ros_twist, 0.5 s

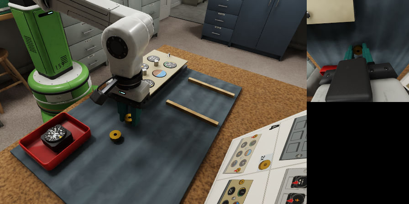R 807 -373 34, -1 0 -100, 100 6 -1, 28. Camera 1037 -670 421, -35 66 -66, 87 50 4

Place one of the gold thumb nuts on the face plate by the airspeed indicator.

twist: {linear: {x: -0.014, y: 0.080, z: 0.104}, angular: {x: -0.01, y: -0.01, z: 0.59}}
gripper: {position: 0.000}
